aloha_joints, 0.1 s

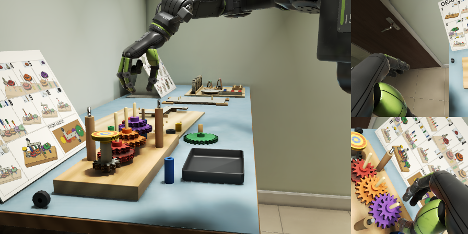R joints 105 89 -113 123 62 -55 43, 423 -381 998, -1 0 -100, 100 -1 -1, 29, tips 15 25 124, 24 69 125, 6 69 126, -10 40 66, -21 39 59. L joints 107 5 -62 95 70 -116 80, 425 -45 1272, 0 0 -100, -100 0 0, 96, tips 15 12 123, 21 -106 124, 4 -106 125, -13 -107 122, -28 -104 102. Torso joints 473. Base. Camera 665 493 1108, -35 -91 -20, -93 36 0
[1.867, 0.094, -1.084, 1.662, 1.227, -2.027, 1.400, 1.00, 0.015, 0.012, 0.123, 0.021, -0.106, 0.124, 0.004, -0.106, 0.125, -0.013, -0.107, 0.122, -0.028, -0.104, 0.102, 1.839, 1.559, -1.966, 2.139, 1.083, -0.952, 0.746, 0.30, 0.015, 0.025, 0.124, 0.024, 0.069, 0.125, 0.006, 0.069, 0.126, -0.010, 0.040, 0.066, -0.021, 0.039, 0.059, 0.473, 0.000, 0.000, 0.000]

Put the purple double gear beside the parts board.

[1.869, 0.093, -1.082, 1.663, 1.229, -2.030, 1.403, 1.00, 0.015, 0.012, 0.123, 0.021, -0.106, 0.124, 0.004, -0.106, 0.125, -0.013, -0.107, 0.122, -0.028, -0.104, 0.102, 1.811, 1.493, -1.974, 2.116, 1.015, -0.948, 0.865, 0.30, 0.015, 0.025, 0.124, 0.024, 0.068, 0.125, 0.006, 0.068, 0.125, -0.010, 0.040, 0.066, -0.021, 0.039, 0.059, 0.472, 0.000, 0.000, 0.000]
